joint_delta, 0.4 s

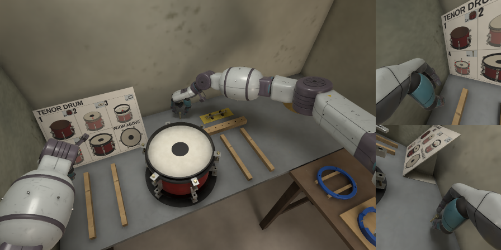R joints 96 43 -86 58 102 -39 -29, 937 -337 58, 6 4 -100, 82 56 7, 11, tips 21 36 153, 23 81 155, 9 54 93. L joints 104 38 -89 74 49 -69 73, 939 272 143, 0 0 -100, -89 -45 0, 32, tips 22 -32 153, 30 -84 155, 6 -84 154. Torso joints 479. Base. Camera 323 218 877, 47 -47 -75, -71 -70 0

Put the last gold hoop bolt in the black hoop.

R500500500500500500500489t500507500i501490500m500500500 L500500500500500500500499t500500500i500499500m500500500 B500500500
